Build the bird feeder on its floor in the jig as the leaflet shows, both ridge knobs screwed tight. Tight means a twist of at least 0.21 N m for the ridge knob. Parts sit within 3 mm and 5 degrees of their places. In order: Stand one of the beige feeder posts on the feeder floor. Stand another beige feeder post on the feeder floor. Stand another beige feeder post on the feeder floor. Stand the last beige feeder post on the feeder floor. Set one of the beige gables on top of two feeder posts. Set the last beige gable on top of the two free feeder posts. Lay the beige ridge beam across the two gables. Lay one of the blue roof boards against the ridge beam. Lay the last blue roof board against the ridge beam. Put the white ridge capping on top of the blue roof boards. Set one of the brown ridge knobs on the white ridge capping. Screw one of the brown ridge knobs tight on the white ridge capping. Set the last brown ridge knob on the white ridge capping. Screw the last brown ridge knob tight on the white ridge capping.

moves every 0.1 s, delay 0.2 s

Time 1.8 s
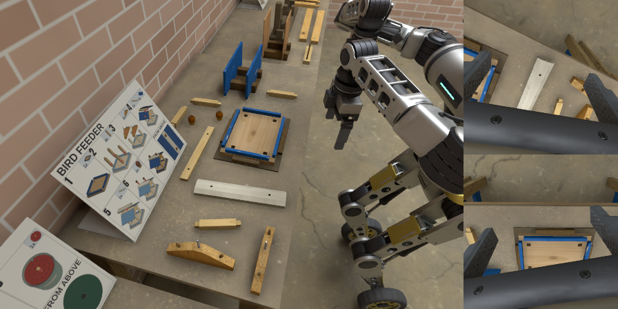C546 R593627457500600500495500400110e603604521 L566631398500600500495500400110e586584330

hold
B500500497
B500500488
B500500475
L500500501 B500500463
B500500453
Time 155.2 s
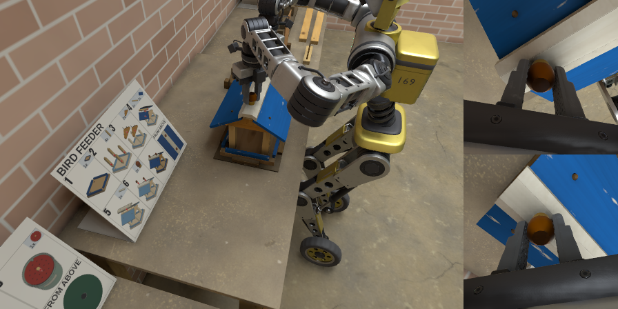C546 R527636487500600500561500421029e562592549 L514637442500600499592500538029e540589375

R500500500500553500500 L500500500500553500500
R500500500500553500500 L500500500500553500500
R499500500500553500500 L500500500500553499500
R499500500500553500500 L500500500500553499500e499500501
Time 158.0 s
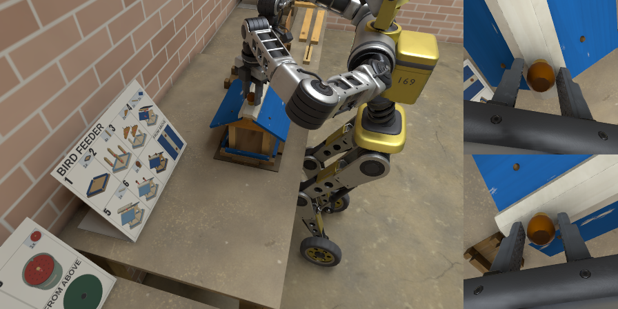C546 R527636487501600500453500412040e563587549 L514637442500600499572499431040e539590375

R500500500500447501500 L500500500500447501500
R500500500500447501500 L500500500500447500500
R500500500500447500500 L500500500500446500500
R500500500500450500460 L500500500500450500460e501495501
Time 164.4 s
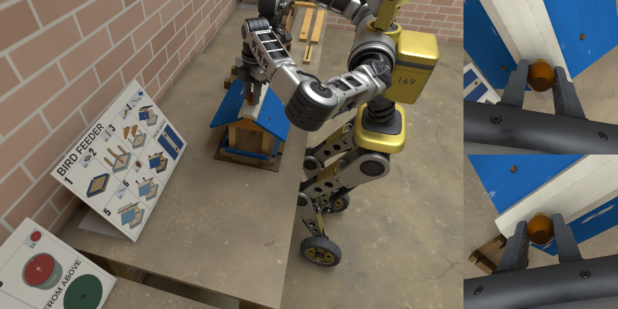C546 R527636487500600500432500427029e563587549 L514637442500600500552500415029e539591375

R500499501500553500500 L500500501500553500500
R500499500500553499500 L500500500500554500500e500499501
R500499500500553499500 L500500500500554500500
R501499500500553500500 L500499500500553500500
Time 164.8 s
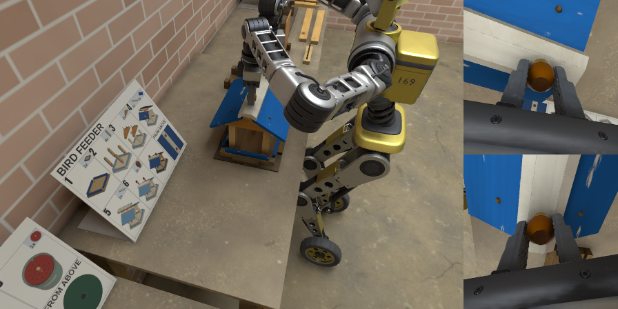C546 R527636487500600500400500499029e565583549 L514637442500600499474499403029e538592375

R501499500500549500514 L500499500500549500514
R500499500500531499511 L500499500500531500511
R500500500500511499500
L499501500
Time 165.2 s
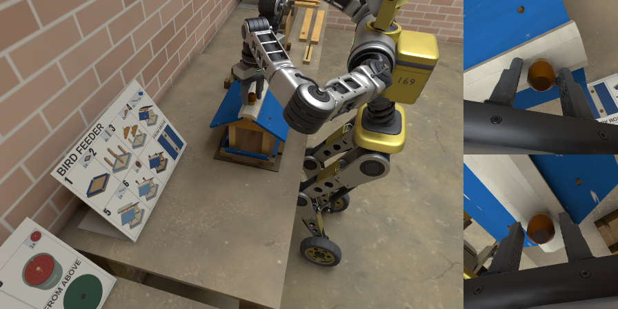C546 R527636487500600500426500567042e566579548 L514636442500600500416499446043e538593375

R500500500500496500500 L500501500500496500500
R500500500500477500500 L500500500500477500500
R500500500500457500500 L500500500500457500500e501495501
R500500500500448500500 L500500500500449500500
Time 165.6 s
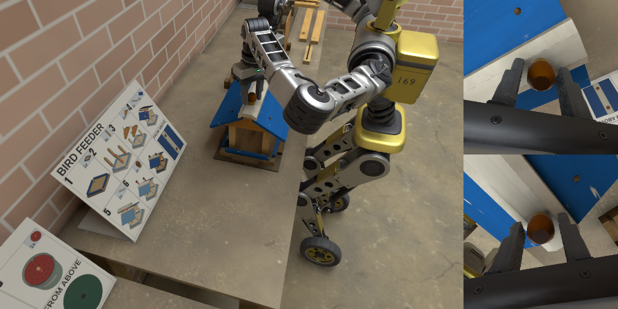C546 R527636487500600500424500565040e566578548 L514637442500600500417499444040e538594375

R500500501500447500500 L500500500500447500500
R500500500500447500500e498507502 L500500500500447500500
R500500500500447500500 L500500500500447500500
R500500500500447500500 L500500500500447501500e502495500
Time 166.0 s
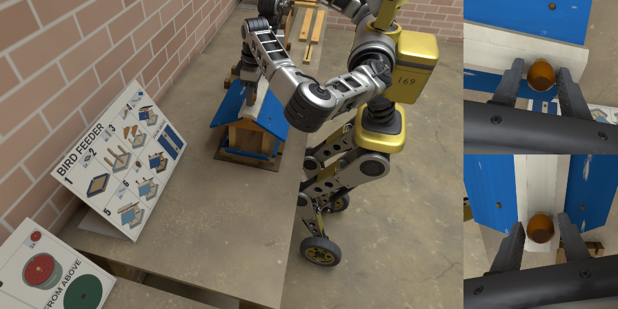C546 R527636487500600500400500493040e565583549 L514637442500600499480499402040e538592375

R500501500500447500500 L500500500500447501500
R500501500500447500500 L500500500501447500500
R500500500500447500500 L500500500501447500500
R500500499500447500500 L500500500500447500500e501496500
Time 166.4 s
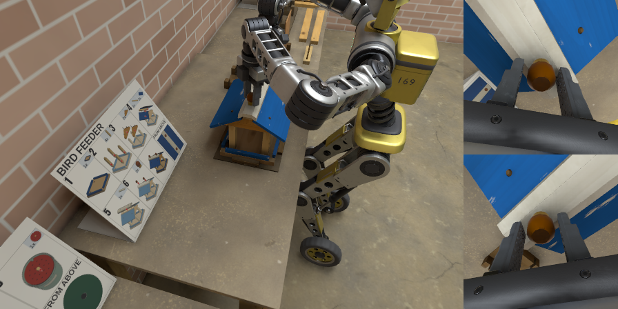C546 R527636487500600500437500423040e564586549 L514637442500600499557500418040e539591375

R500500500500447500500 L500500500500447500500
R500500500500447500500 L500500500500447501500
R500501500500447500500 L500500500500447501500e502495500
R500500500500447500500 L500500500500447500500
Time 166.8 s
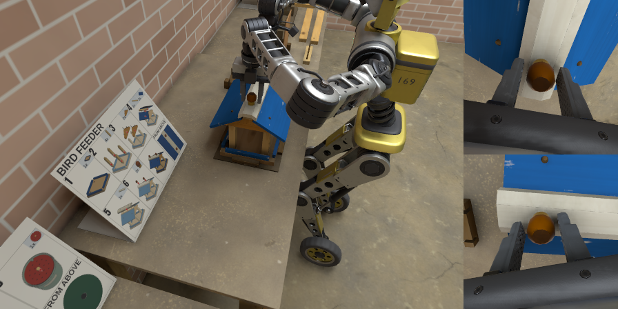C546 R527636487500600500512500401040e563590549 L514637442500600500599500485040e539590375

R500500500500451500460 L500500500500451500460
R500500500500470500500 L500500500500470500500
R500500500500490500500 L500500500500489500500
R500500500500498500500
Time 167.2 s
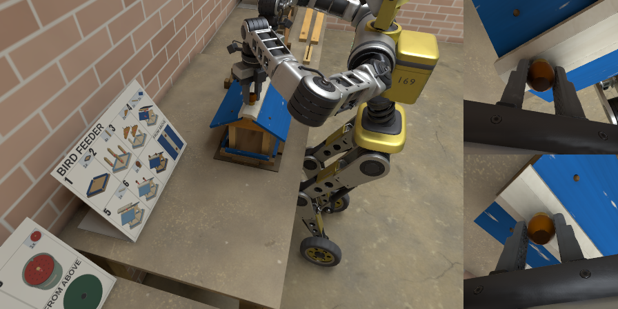C546 R527636487500600500576500435029e562593549 L514637442500600499583500556029e540589375

hold
hold
R500500500500523500500 L500500500500523500500
R500500500500546500500e502491500 L500500500500546500500e500501500
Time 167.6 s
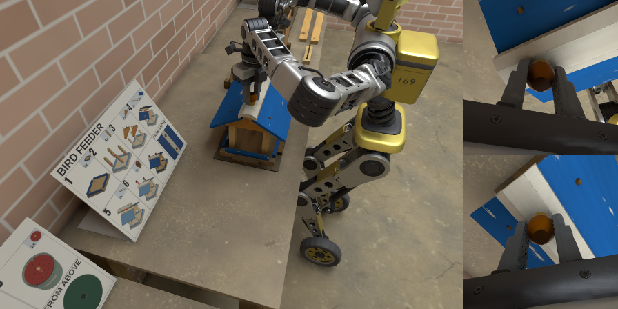C546 R527636487500600500579500438029e562593549 L514637442500600499580500559029e540589375

R500500500500553500500 L500500500500553500500
R500500500500553500500 L500500500500553500500
R500500500500553500500 L500500500500553500500e499503500
R500500500500553500500 L500500500500553500500
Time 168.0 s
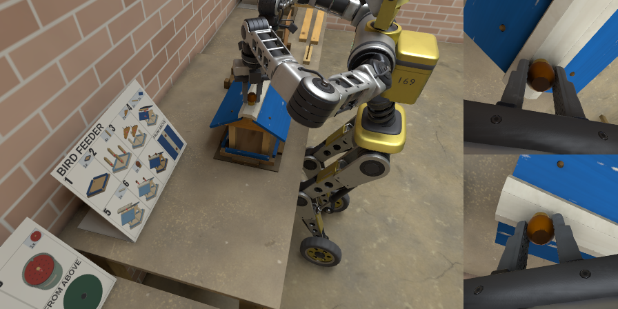C546 R527636487500600500526500403029e562591549 L514637442500600499600500499029e539589375

R500500500500553500500 L500500500500553500500
R500500500500553500500 L500500500500553500500e499502501
R500500500500553500500 L500499500500553500500
R500500500500553500500 L500499501500553500500
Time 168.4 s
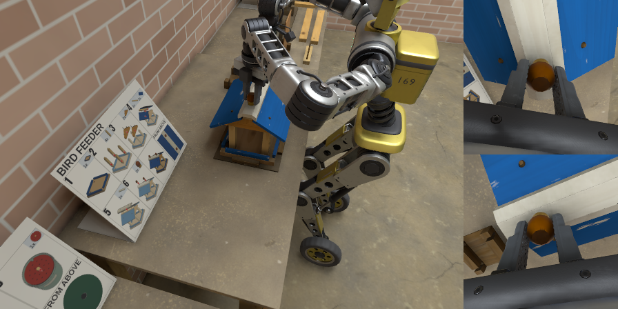C546 R527636487500600500448500415029e563588549 L514637442500600500568500427029e539591375

R500500500500553500500 L500500501500553500500e499501501
R500500500500553500500e504488498 L500500500500554500500
R500499500500553500500 L500500500500554500500
R500499500500554500500 L500499500500553500500
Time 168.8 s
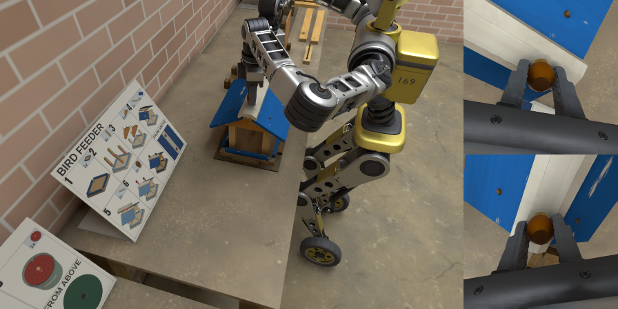C546 R527636487500600500402500479029e564585549 L514637442500600500494500400029e539592375

R500499500500554500500 L500499500499553500500e499501501
R500499500500549500515 L500499500500549500515
R500499500500530500511 L500499500500531500511
R500499500500511500500 L500500500
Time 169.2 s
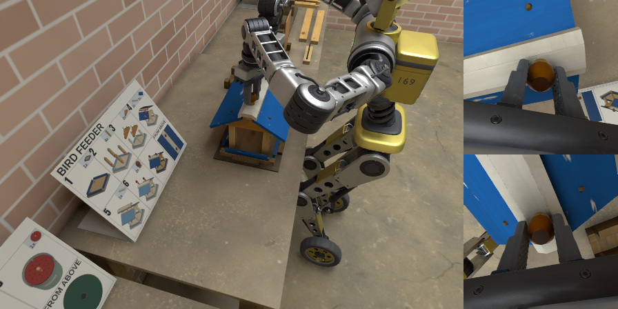C546 R527636487500600500417500556029e566580548 L514637442500600499424499435030e538593375

hold
R500500500500496500500 L500501500500496500500
R500500500500477500500 L500500500500477500500
R500500500500457500500 L500500500500457500500e501496500
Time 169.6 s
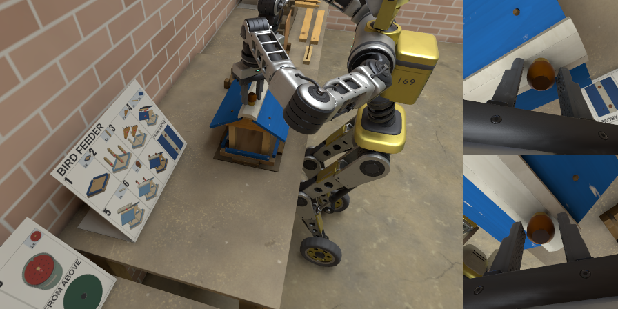C546 R527636487500600500429500570040e566578547 L514637442500600500414499449040e538594375

R500501500500448500500 L500500500500449500500
R500501500500447500500 L500500500500447500500
R500500500500447500500 L500500500500447500500e501496500
R500500501500447500500 L500500500500447500500
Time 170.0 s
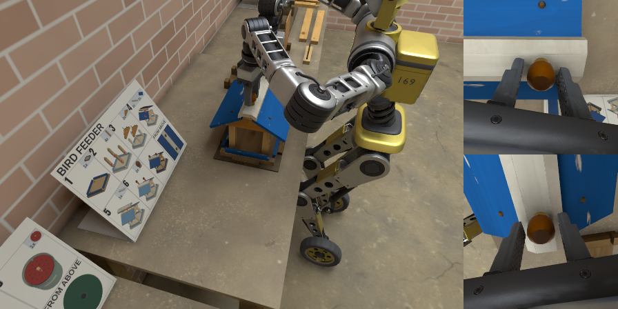C546 R527636487500600500403500524040e565582548 L514637442500600500451499413040e538592375

R500500500500447500500 L500499500500447500500
R500500500500447500500 L500500500500447500500
R500500500500447500500e498505500 L500500500500447501500e502496500
R500500501500447500500 L500500500500447501500
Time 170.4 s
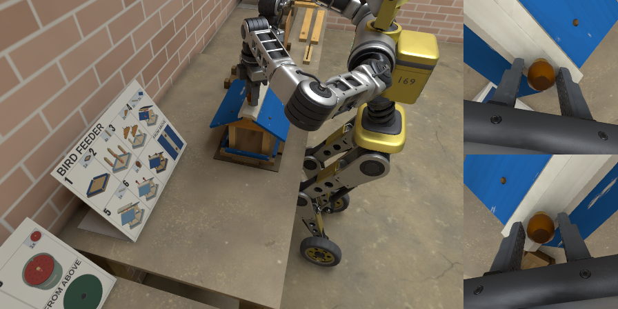C546 R527636487500600500422500438040e564586549 L514636442500600499539499408040e539591375

R500500500500447500500 L500499500501447500500
R500500499500447500500 L500500500501447500500e502496500
R500500500500447500500 L500501500500447500500
R500500500500447500500 L500500500500447501500
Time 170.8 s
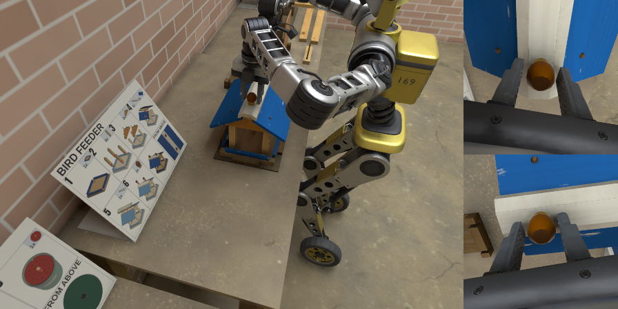C546 R527636487500600499481500402040e563589550 L514636442500600500590500456040e539590375

R500500500500447500500 L499500500500446501500
R500500500500450500460 L500500500500450500460e501495501
R500500500500469500500 L500500500500470500500
L500500500500490500500
